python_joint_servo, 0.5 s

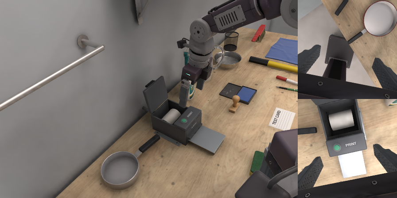R joints 50 44 78 1 50 -5, 386 -563 213, 12 -11 -99, -71 -71 0, 107. L joints -31 25 61 0 94 31, 407 -19 420, 0 0 -100, 0 -100 0, 110. Torso joints 823. Camera 547 62 740, -1 -77 -64, -99 10 -11
right.servo_j([0.864, 0.760, 1.353, 0.022, 0.869, -0.092])
right.gripper.move(0.107)
left.servo_j([-0.535, 0.444, 1.065, -0.001, 1.634, 0.536])
left.gripper.move(0.110)
torso.move(0.823)

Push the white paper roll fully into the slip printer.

right.servo_j([0.878, 0.692, 1.441, 0.022, 0.900, -0.105])
right.gripper.move(0.109)
